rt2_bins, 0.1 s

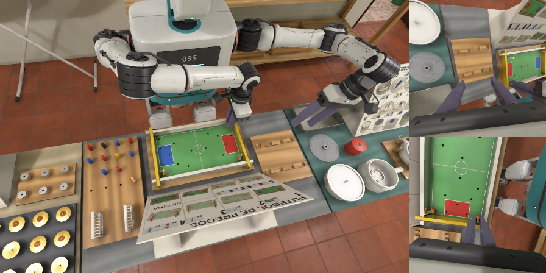R 292 137 43, 0 0 -100, -100 0 0, 12. L 390 363 139, 0 -34 -94, 0 -94 34, 76. Base. Camera 672 -116 747, -43 18 -89, 23 97 8

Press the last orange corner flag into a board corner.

0 128 128 132 128 128 128 230 128 128 128 128 128 128 103 128 128 128
